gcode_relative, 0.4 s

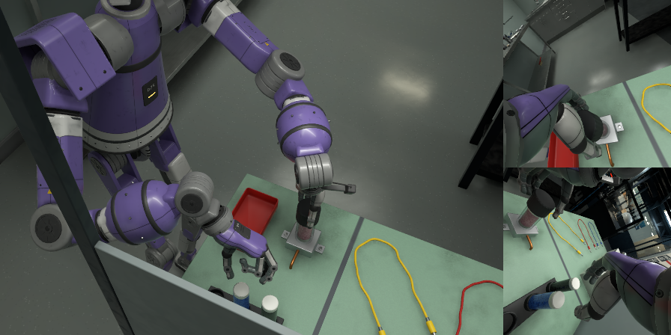R 498 -222 207, 21 -34 -92, 86 52 0, 52, tips 15 13 124, 24 81 125, 6 81 125, -10 40 66. L 510 33 148, 12 -23 -97, 44 -86 25, 71, tips 15 -4 124, 21 -89 126, 4 -90 126, -13 -89 122. Base. Camera 771 -612 1137, -36 53 -77, 82 58 1

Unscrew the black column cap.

T1 G91 G1 X0.0 Y0.0 Z0.0 A0.0 B0.0 C0.0 S52.7
T2 G91 G1 X2.9 Y-6.5 Z0.1 A-0.4 B0.2 C-34.5 S70.2
